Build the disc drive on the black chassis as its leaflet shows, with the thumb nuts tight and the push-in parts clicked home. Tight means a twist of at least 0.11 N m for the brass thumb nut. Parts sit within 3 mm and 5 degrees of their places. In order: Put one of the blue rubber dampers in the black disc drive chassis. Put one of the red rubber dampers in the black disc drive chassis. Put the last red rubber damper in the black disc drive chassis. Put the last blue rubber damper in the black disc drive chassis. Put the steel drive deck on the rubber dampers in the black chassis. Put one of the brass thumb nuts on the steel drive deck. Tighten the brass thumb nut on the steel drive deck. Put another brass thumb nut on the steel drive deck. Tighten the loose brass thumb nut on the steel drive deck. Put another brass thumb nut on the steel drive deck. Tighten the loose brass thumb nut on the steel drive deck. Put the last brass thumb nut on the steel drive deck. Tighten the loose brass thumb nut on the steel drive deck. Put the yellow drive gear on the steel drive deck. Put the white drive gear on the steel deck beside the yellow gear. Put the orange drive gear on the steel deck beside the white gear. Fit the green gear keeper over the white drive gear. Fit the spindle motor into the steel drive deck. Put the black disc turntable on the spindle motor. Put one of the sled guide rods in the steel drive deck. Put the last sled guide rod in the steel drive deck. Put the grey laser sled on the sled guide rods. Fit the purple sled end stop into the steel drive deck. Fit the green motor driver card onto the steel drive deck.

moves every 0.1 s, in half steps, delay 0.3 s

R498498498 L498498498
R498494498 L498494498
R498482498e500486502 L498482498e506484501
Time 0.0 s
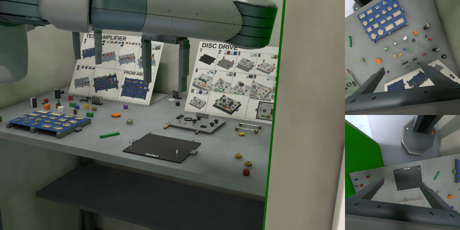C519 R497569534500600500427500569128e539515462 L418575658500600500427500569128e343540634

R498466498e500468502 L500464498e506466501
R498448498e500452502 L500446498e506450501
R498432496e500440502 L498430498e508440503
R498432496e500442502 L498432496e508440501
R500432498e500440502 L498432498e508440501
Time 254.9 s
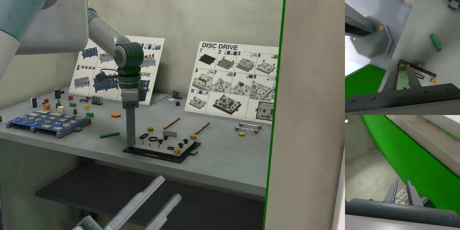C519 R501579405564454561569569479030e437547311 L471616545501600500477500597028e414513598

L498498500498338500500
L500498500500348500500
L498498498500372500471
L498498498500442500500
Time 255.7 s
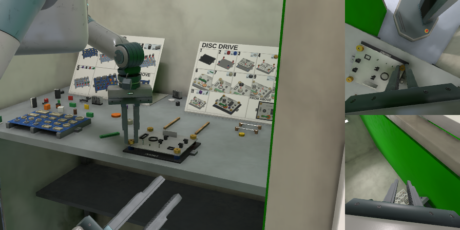C519 R501579405564454561569569479030e437547311 L471616545500600500401500485019e409519594

L500498500500658500500
L500498500500658498500
L500498500500660498500
L500498500502660498500
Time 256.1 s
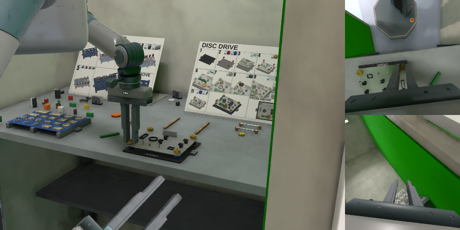C519 R501579405564454561569569479030e437547311 L471616545500600500419500558018e412516596

L500498500502660498500e521482510
L500498500502660498500
L500498500502660500500
L500498500502660500500
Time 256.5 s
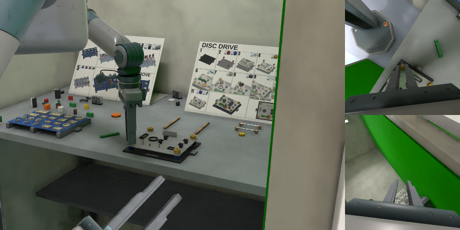C519 R501579405564454561569569479030e437547311 L471616545500600499481501598018e413514597

L500498498502660500500
L500498498502660500500
L500498498500660498500
L500498498500660498500e519480508
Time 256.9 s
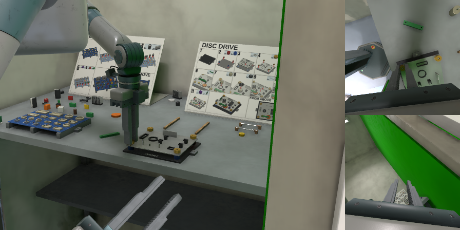C519 R501579405564454561569569479030e437547311 L471616545500600500563500578018e416511599

L500498498500660498500
L500498498500660498500
L500498498500660500500
L500498498500660500500
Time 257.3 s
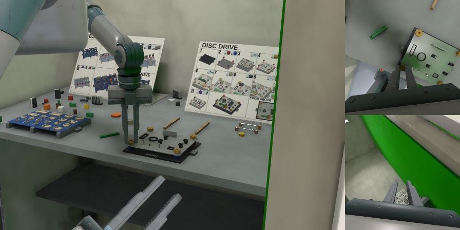C519 R501579405564454561569569479030e437547311 L471616545500600500600500502018e419509600

L498498498500660498500
L498498498500660498500
L498498498500658498500
L498498500500646500500e524480506
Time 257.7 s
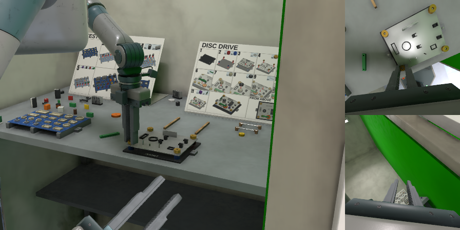C519 R501579405564454561569569479030e437547311 L471616545500600500566500425018e422507600

L498498500502630500500
L498498500502606500500
L498498500502584500500
L498498500500554500500
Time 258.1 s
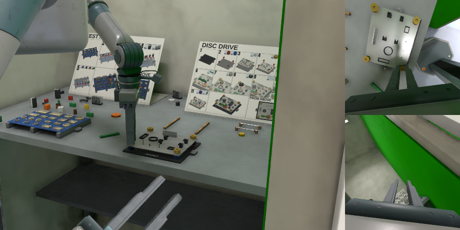C519 R501579405564454561569569479030e437547311 L471616545500600499480500402018e426504601

hold
hold
hold
hold
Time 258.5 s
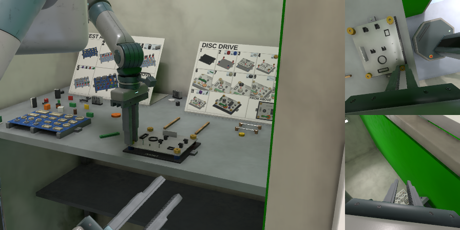C519 R501579405564454561569569479030e437547311 L471616545500600500446500416018e428503602

hold
L500498500500464500515
L500498500500426500511
L500498498500384500500
L498498498500362500500
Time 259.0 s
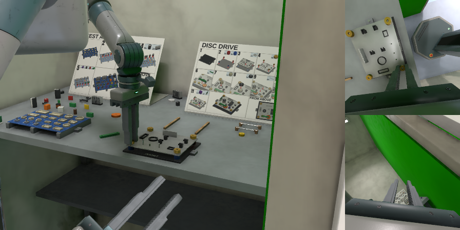C519 R501579405564454561569569479030e437547311 L471616545500600499448500415025e428502602

L498498498500348500500
L498498498500346500500
L498498498500354500500
L500498498500376500471
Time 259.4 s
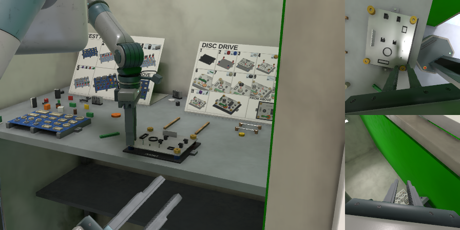C519 R501579405564454561569569479030e437547311 L471616545500600500512500401029e424505601

L500498500500442500500
L500498498500512500500
L498498500500566500500e512490503
L498498498500590500500
